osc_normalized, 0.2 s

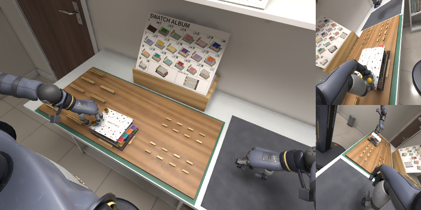R 465 -433 115, 0 0 -100, 0 100 0, 17, tips 17 24 107, 17 69 107, 6 43 74, -10 40 66, -21 39 60. L 361 212 88, 0 1 -100, -70 72 1, 11, tips 16 -33 125, 24 -59 126, 6 -60 125, -10 -40 64, -21 -39 58. Base. Camera 92 -241 748, 58 29 -76, 48 -87 3

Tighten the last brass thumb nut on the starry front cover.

[0.000, 0.000, 0.000, 0.000, 0.000, 0.000, 0.64, 0.000, 0.000, 0.000, 0.000, 0.000, 0.000, 0.000, 0.000, 0.000, 0.000, 0.000, 0.000, 0.000, 0.000, 0.000, 0.002, 0.003, 0.002, 0.001, -0.001, -0.383, 0.99, -0.001, -0.012, -0.007, -0.004, 0.012, -0.006, 0.000, 0.008, -0.005, 0.000, 0.000, -0.009, 0.002, -0.003, -0.011, 0.000, 0.000, 0.000]
